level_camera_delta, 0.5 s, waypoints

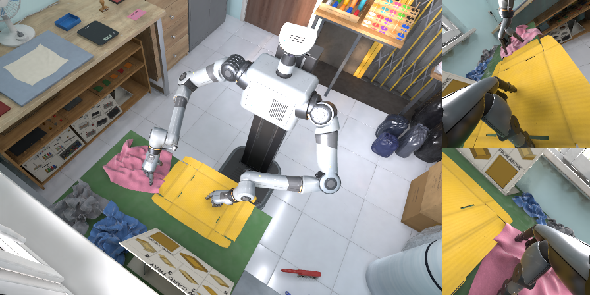R -238 1259 624, 0 100 0, -41 0 -91, 69, tips 17 -13 122, 29 102 125, 6 44 75, -13 40 67. L 90 1260 485, 0 100 0, 100 0 -9, 72, tips 17 13 122, 29 -108 123, 6 -44 75, -13 -40 67. Base. Camera 1274, 7 84 53, 100 -8 0

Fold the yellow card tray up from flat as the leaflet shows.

R469505469502500500503t500500500i501507498m500500500r500500500 L566503489500499498498t500500500i500505502m500500500r500500500 B500500500
